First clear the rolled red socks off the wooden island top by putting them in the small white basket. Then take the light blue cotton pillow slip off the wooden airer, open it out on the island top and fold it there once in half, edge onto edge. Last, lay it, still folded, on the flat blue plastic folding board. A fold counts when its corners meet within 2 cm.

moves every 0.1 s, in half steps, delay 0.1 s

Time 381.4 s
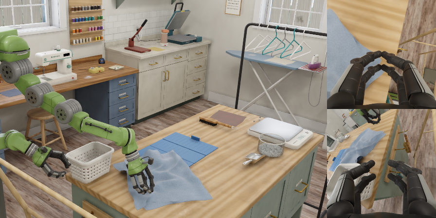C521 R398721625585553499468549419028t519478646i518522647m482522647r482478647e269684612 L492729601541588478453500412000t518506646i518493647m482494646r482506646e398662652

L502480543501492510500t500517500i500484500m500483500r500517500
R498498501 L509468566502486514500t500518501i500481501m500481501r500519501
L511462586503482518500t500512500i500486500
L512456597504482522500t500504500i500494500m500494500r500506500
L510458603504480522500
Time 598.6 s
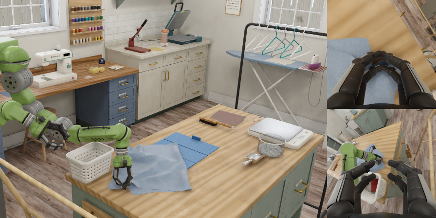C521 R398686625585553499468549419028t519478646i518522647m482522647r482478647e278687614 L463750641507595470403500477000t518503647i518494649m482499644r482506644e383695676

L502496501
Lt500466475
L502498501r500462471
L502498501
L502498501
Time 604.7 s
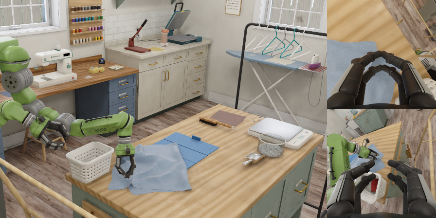C521 R398686625585553499468549419028t519478646i518522647m482522647r482478647e278688614 L466735642508595470403501477000t518505646i518494647m482497644r482508645e387689676

Lt500500499i500503498m500497500r500503500
Lt500508501i500494500m500489502r500510502
Lt500524501i500477501m500475503r500522502
Lt500532501i500466501m500467502r500528502
Lt500527499i500471500r500523500
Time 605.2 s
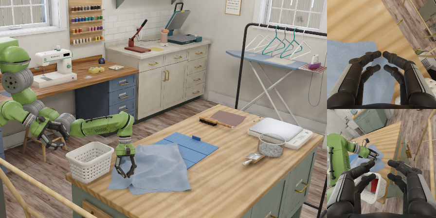C521 R398686625585553499468549419028t519478646i518522647m482522647r482478647e278688614 L466735642508595470403500477021t518520647i518483648m482481647r482522647e387689676

Lt500514499r500513500
Li500494499
hold
Lt500499501
Li500501500m500501500
Lr500499500
Lt500499500
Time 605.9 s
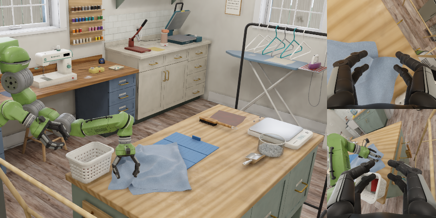C521 R398686625585553499468549419028t519478646i518522647m482522647r482478647e278688614 L466735642508595470403500477062t518539647i518461647m482461647r482539647e387689676

hold
L498500501i500501500
L507506504t500499500
L517514508498498499500
L526520509497496497500
L526524509497496497500
L521522506497498497500
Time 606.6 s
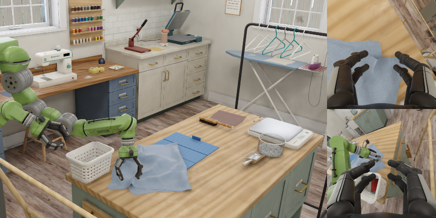C521 R398686625585553499468549419028t519478646i518522647m482522647r482478647e278688614 L471740643509594468403501475061t518538647i518461647m482461647r482538647e390689677

L512520505
L505520503
L501518502
L496520499499498498500
L496520499
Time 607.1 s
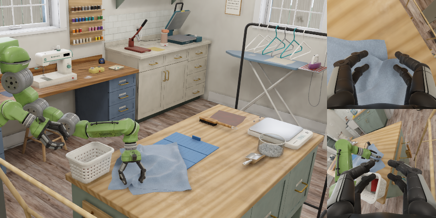C521 R398686625585553499468549419028t519478646i518522647m482522647r482478647e278688614 L473745644510594467403501475061t518538647i518461647m482461647r482538647e391690677

L496518499
L498514501
hold
hold
hold
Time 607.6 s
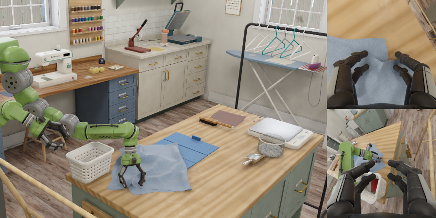C521 R398686625585553499468549419028t519478646i518522647m482522647r482478647e278688614 L473749644510594467403502474061t518538647i518461647m482461647r482538647e391691677

L496498499
Lt500497500i500503500m500503500r500497500
Lt500495500i500505500m500505500r500495500
Lt500495500i500505500m500505500r500495500
Lt500495500i500505500m500505500r500495500
Lt500494500i500506500m500505500r500495500
Lt500494500i500506500m500505500r500494500
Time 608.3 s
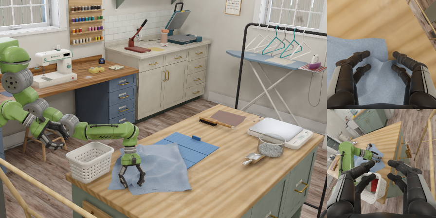C521 R398686625585553499468549419028t519478646i518522647m482522647r482478647e278688614 L473749644510594467403502474047t518531647i518468647m482468647r482532647e391691677

Lt500494500i500506500m500505500r500494500
Lt500494500i500507500m500505500r500494500
Lt500494500i500507500m500506500r500494500
Lt500494500i500507500m500506500r500494500
Lt500494500i500507500m500505500r500494500
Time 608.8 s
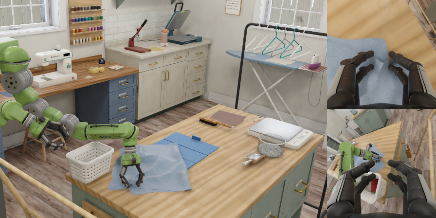C521 R398686625585553499468549419028t519478646i518522647m482522647r482478647e278688614 L473749644510594467403502474028t518521647i518477647m482475647r482524647e391691677

Lt500494500i500507500m500506500r500494500
Lt500494500i500507500m500506500r500494500
Lt500494500i500507500m500506500r500494500
Lt500494500i500507500m500506500r500494500
Lt500494500i500507500m500506500r500494500
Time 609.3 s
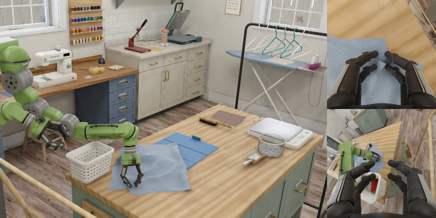C521 R398686625585553499468549419028t519478646i518522647m482522647r482478647e278688614 L473749644510594467403502474009t518512647i518487647m482483647r482515647e391691677

Lt500494499i500507499m500506499r500494499
Lt500494499i500507499m500506499r500494499
Lt500495500i500507500m500506500r500494500
Lt500496500i500506500m500505500r500495500
Lt500495500i500507499m500505500r500494500
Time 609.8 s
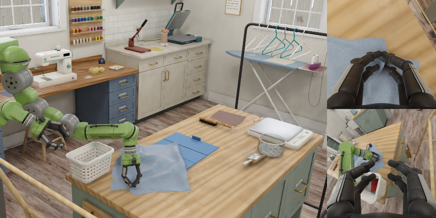C521 R398686625585553499468549419028t519478646i518522647m482522647r482478647e278688614 L473749644510594467403502474000t518506648i518494649m482489648r482509648e391691677

Lt500494499m500507499r500493499
Lr500492499
Lt500495498i500508497m500506498r500494498
Lt500489494i500518491m500515493r500484492
Lt500478487i500533480m500530482r500469481
Lt500468479i500545465m500543469r500457467
Lt500465475i500549458m500547463r500453461
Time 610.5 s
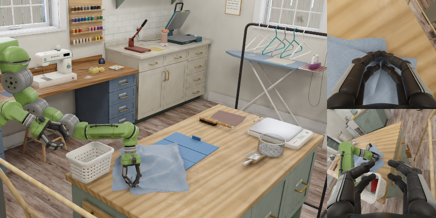C521 R398686625585553499468549419028t519478646i518522647m482522647r482478647e278688614 L473749644510594467403502474000t518504647i518494649m482491647r482507648e391691677

Lm500547463
hold
L498496501
L504490501
L511480501499498496500
L516472499498496494500
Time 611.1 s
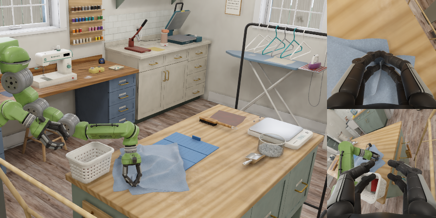C521 R398686625585553499468549419028t519478646i518522647m482522647r482478647e278688614 L475747644511594467403502474000t518503647i518494649m482491647r482507648e391690677

L517468501498496494500
L519466501498496494500
L517468501499496496500
L515472502499496496500
L513478502499496496500
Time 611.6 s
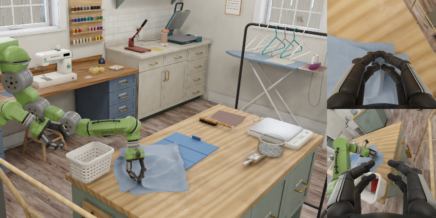C521 R398686625585553499468549419028t519478646i518522647m482522647r482478647e278688614 L480740644516593466405506470000t518503647i518494649m482491647r482507648e394687677

L506486500
hold
hold
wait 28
L504500499499498498500
L512500499500498494500
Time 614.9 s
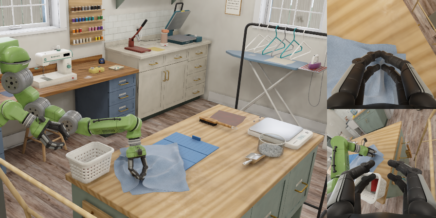C521 R398686625585553499468549419028t519478646i518522647m482522647r482478647e278688614 L481738644517592466405507469000t518503647i518494649m482491647r482507648e394686677

L518500497500496492500
L519500494500496492500
L519502494500496492500
L522502496500496492500
L522502496500496492500
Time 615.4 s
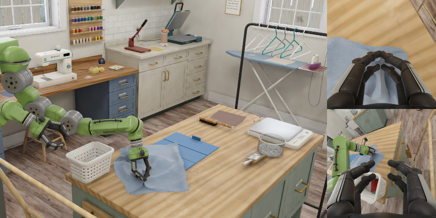C521 R398686625585553499468549419028t519478646i518522647m482522647r482478647e278688614 L487740643524591467407512466000t518503647i518494649m482491647r482506648e396686677

L522502496499496490500
L520504496499496490500
L520500496499496490500
L518502497498496492500
L513502496498498494500
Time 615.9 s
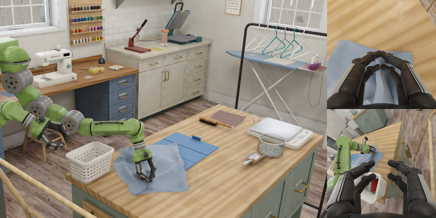C521 R398686625585553499468549419028t519478646i518522647m482522647r482478647e278688614 L493741642532589467409519463000t518503647i518494649m482491647r482506647e397685676

L508500498501498496500
hold
hold
hold
hold
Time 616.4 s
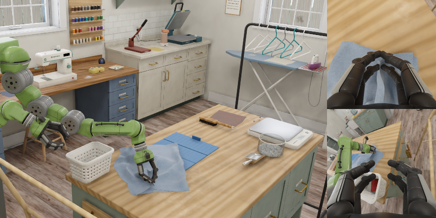C521 R398686625585553499468549419028t519478646i518522647m482522647r482478647e278688614 L495741642534588467410521462000t518503647i518494649m482491647r482506647e398685676

hold
hold
hold
hold
hold
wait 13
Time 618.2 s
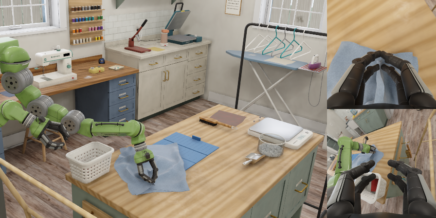C521 R398686625585553499468549419028t519478646i518522647m482522647r482478647e278688614 L495741642534588467410521462000t518503647i518494649m482491647r482506647e398685676

hold
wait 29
L497502505498500501500
L498508509499500502500
L498512509499500502500
L498510509499500502500
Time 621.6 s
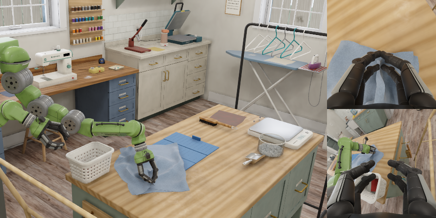C521 R398686625585553499468549419028t519478646i518522647m482522647r482478647e278688614 L496743643533588466410519462000t518503647i518494649m482491647r482506647e399684676

L497510509499500502500
L497510509499500502500
L495508506
hold
hold
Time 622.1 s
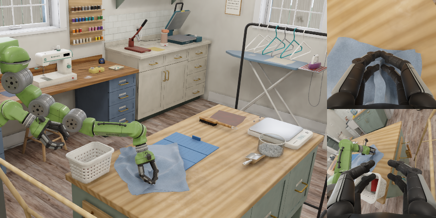C521 R398686625585553499468549419028t519478646i518522647m482522647r482478647e278688614 L496745645531588465409517462000t518503647i518494649m482491647r482506647e400684677

hold
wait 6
Lt500469477i500547461m500545465r500456464
Lt500485489i500529480m500528482r500473482
Lt500510498i500498495m500500496r500503496
Lt500521500i500481498m500485499r500519499
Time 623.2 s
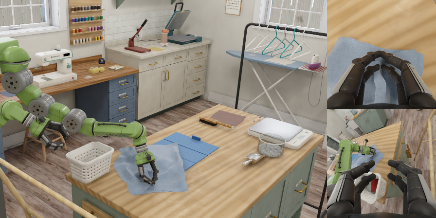C521 R398686625585553499468549419028t519478646i518522647m482522647r482478647e278688614 L496745645531588465409517462000t518504646i518495648m482490647r482507647e399684677

Lt500520501m500482500r500521500
Li500482502m500482502r500519502
Lm500492501r500508501
Lm500499500r500501500
Lm500501500
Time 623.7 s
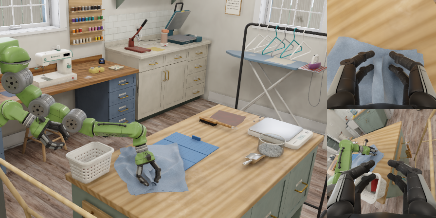C521 R398686625585553499468549419028t519478646i518522647m482522647r482478647e278688614 L496745645531588465409517462035t518525647i518475647m482474647r482527647e399684677

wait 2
L497488503
L495478504
L495470506
L493468504
L493464506
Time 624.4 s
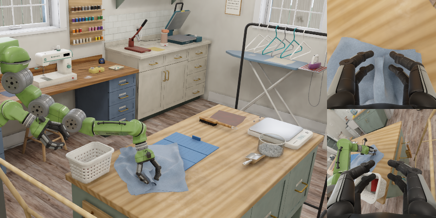C521 R398686625585553499468549419028t519478646i518522647m482522647r482478647e278688614 L496741646532588465409517462035t518525647i518475647m482474646r482526646e399684678

L495464506
L495466506
L495468504
L495468504
L495472504
